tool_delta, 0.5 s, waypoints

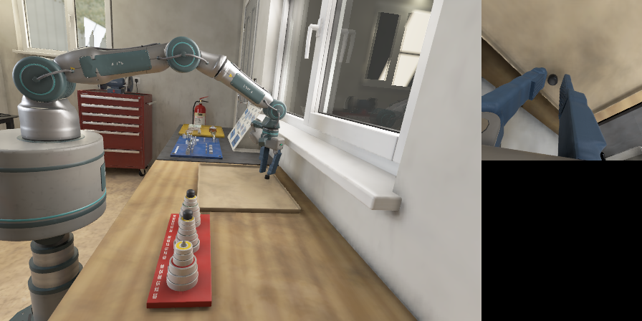R 124 316 1015, -4 100 5, -71 -6 70, 27. Base. Camera 1156, 2 27 96, 100 -9 0

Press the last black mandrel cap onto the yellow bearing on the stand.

R498496523500500500500 B500500500
